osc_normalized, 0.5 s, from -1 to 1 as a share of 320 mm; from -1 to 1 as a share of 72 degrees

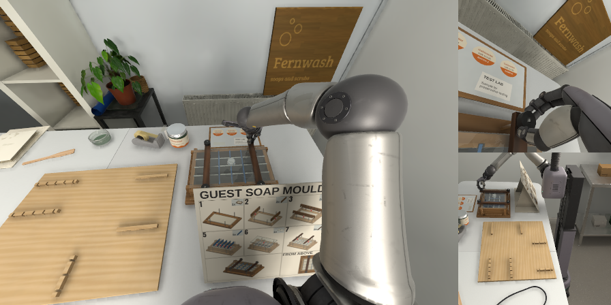R 595 -149 103, -1 0 -100, 81 -58 0, 19, tips 13 23 104, 20 54 105, 5 55 105, -8 34 49. Base. Head -6 49. Camera 129 -7 561, 66 -7 -75, -10 -100 0

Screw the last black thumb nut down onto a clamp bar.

[0.000, 0.000, 0.000, 0.000, -0.003, -0.648, 0.90, 0.000, 0.004, -0.003, 0.000, 0.000, 0.000, 0.000, 0.000, 0.000, 0.000, 0.000, 0.000, 0.000, 0.000, 0.000, 0.000, 0.000]
